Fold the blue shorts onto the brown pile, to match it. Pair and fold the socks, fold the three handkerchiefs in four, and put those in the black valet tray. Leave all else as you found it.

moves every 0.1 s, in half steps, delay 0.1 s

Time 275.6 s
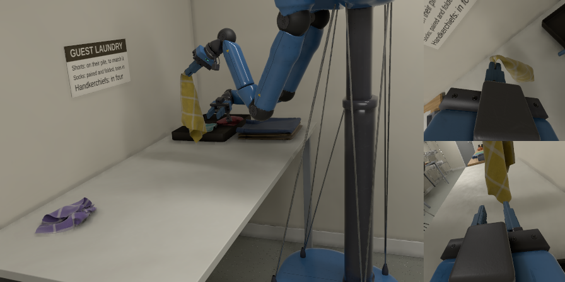C516 R493615767460521411409500541039e579592770 L470558727425559531566561543002e542591677

hold
hold
hold
hold
hold
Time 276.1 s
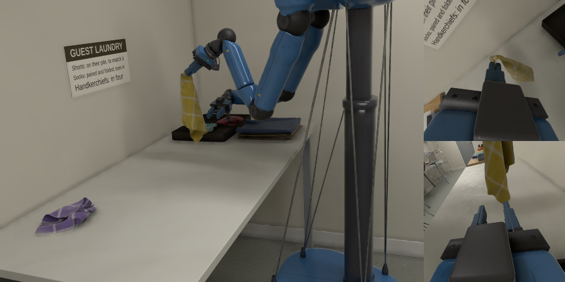C516 R493615767460521411409500541039e579592770 L470558727425559531566561543002e542591677

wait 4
R498498498 L502498500500504502500
R495498497 L502498498498510502500
R494496493500498500500 L503500495498514500500
R492494491 L505500495500518500500
R488494490 L505500495500522500500
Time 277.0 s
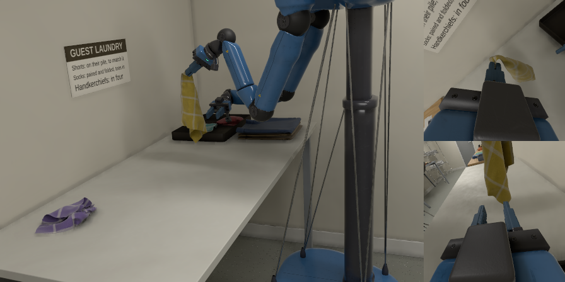C516 R492614766460521411409500541039e578592770 L470558727427559535569562538002e541592676

R488496490 L505498495500524500500
R490496490498498500500 L505498495500524500500
R490494490 L505500495500524500500
R488494490 L505500495500524500500
R488494490 L507500494500524500500
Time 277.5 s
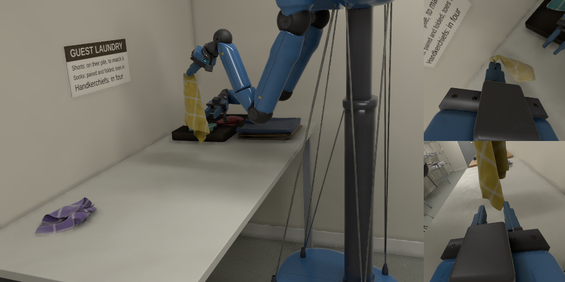C516 R489613763461520410408500540039e576591770 L472558726437559550575562522002e539593670

R488494490500498500500 L507500494500524500500
R488494490 L505500495500524500500
R488494492 L505500495500524500500
R490494492500498500500 L505500497500524500500
R490494490 L505500497500524500500
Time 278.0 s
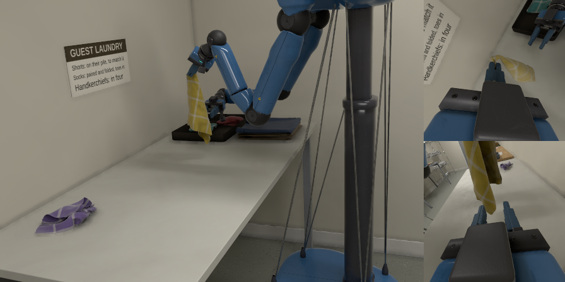C516 R485612761462520410408500539039e573590770 L473558724450559564578562504002e537593666

R490496492 L505500495500522500500
R493496493 L503500495500516500500
R495496497 L504498497500510500500
R498498498
L502500500500502500500
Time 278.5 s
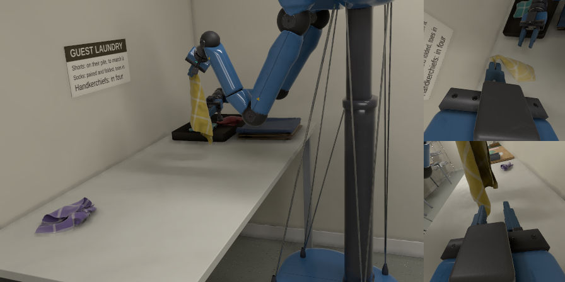C516 R483611759463520409407500538039e571589770 L474558723461559571577563491002e534593663

hold
L500500500
hold
hold
hold
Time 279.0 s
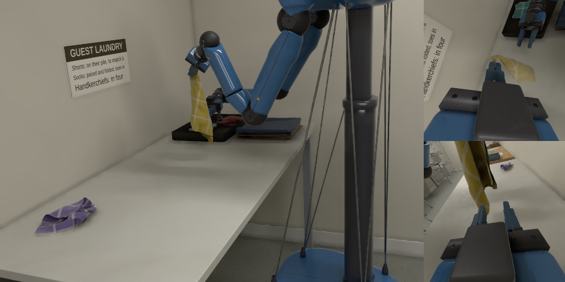C516 R482611759463520409407500538039e571589770 L474559723462559572577563490002e534593663

hold
hold
hold
hold
hold
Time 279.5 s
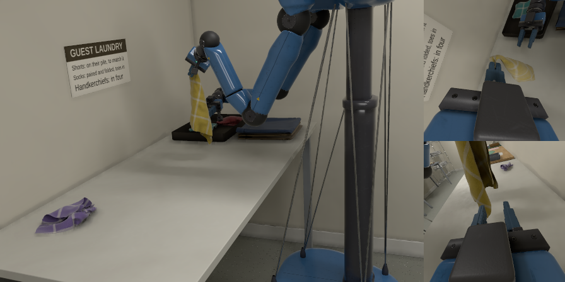C516 R483611759463520409407500538039e571589770 L474559723462559572577563490002e534593663

hold
hold
hold
hold
hold
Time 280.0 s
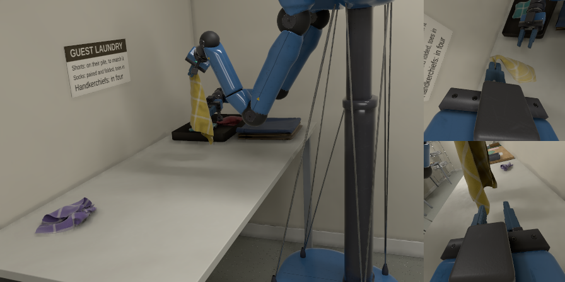C516 R483611759463520409407500538039e571589770 L474559723462559572577563490002e534593663

hold
hold
hold
hold
hold
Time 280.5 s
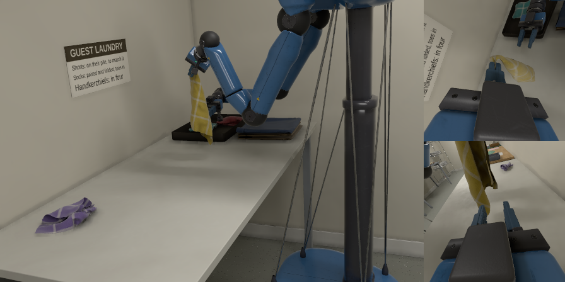C516 R483611759463520409407500538039e571589770 L474559723462559572577563490002e534593663

hold
hold
R498496490502500500503
R494494479506500499496
R489496466509502496500
R485496456509504496490
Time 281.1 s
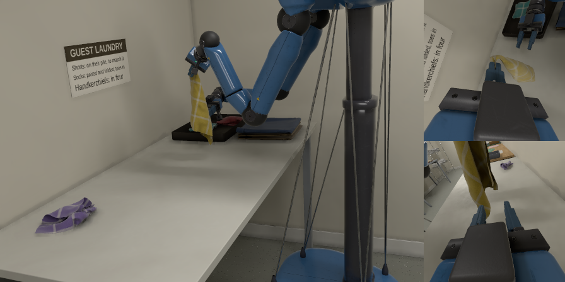C516 R481610756463523410408500538042e572590768 L474559723462559572577562490002e534593663

R484498450509504496500
R481500449509504496487
R480506451506502499500
R481512457
R485512468
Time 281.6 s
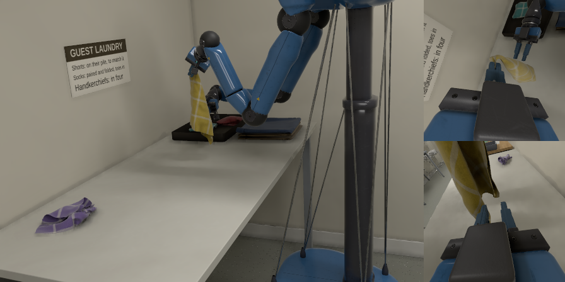C516 R476611742461531413409500541029e573592762 L475559723462559572577563490002e534593663

R489510478
R496506489
R500502498500500500503
hold
R502498500500500500483
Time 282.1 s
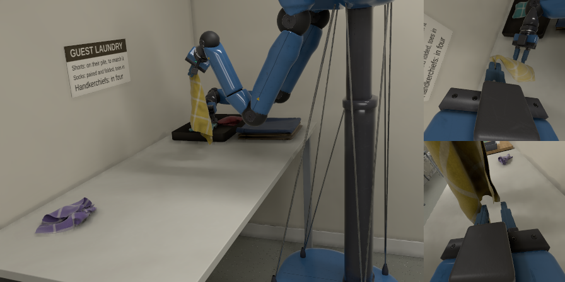C516 R474613738461531413409500541029e572592760 L474559723462559572577563490002e534593663

hold
R500500500
hold
hold
hold
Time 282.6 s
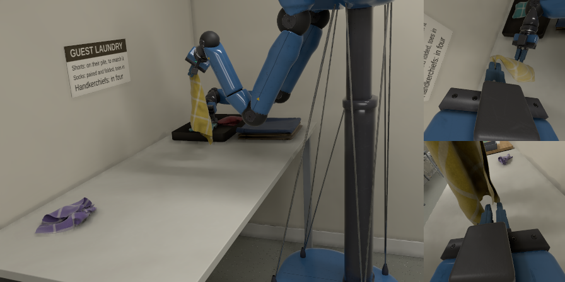C516 R474613738461531413409500541012e572592760 L474559723462559572577562490002e534593663

R502500500500500500487
hold
hold
R500498500
hold
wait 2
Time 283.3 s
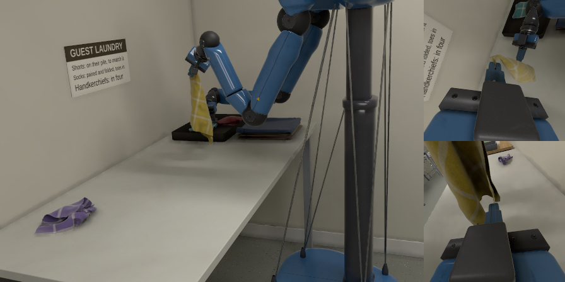C516 R475613738461531413409500541000e572592760 L474559723462559572577563490002e534593663

hold
hold
hold
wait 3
R500500500500500500514
R500500500500502500526
